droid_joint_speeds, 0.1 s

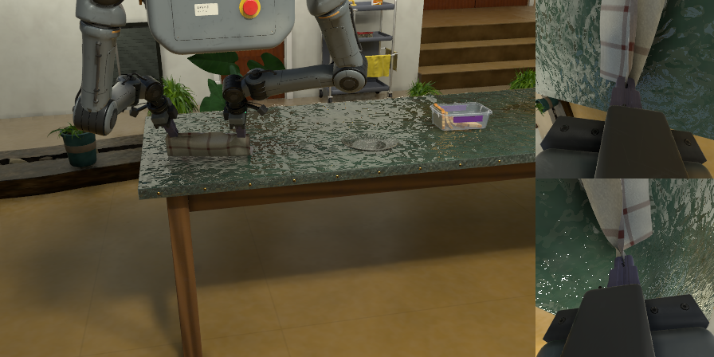R joints 22 31 -66 104 -10 -81 6, 436 -119 101, 49 -17 -86, 81 -29 51, 3. L joints 8 14 -18 91 -42 -54 -48, 517 106 102, 42 -31 -85, -81 29 -51, 2. Torso joints 540. Base. Camera -1303 193 679, 90 -21 -39, -23 -97 -3

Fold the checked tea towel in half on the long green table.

[0.82, -0.05, -1.59, -0.11, 0.70, -0.08, 0.61, 0.99, -0.45, 0.30, -0.21, 0.19, 0.77, 0.62, -0.43, 1.00, -0.002, 0.000, 0.000, 0.00]
